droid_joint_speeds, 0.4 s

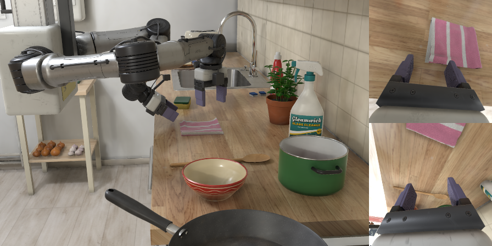R joints 100 34 -96 90 98 -89 -65, 574 -164 1062, 0 0 -100, 86 51 0, 70. L joints 99 17 -124 131 28 -92 128, 453 53 954, 82 1 -58, 1 -100 0, 70. Torso joints 400. Base. Camera 439 -1446 1415, 4 95 -32, 100 -4 -2

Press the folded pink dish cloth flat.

[-0.04, -0.03, -0.01, 0.03, -0.03, 0.05, 0.22, 0.00, 0.00, 0.00, 0.00, 0.00, -0.02, -0.01, 0.01, 0.25, -0.001, 0.000, 0.000, 0.000]
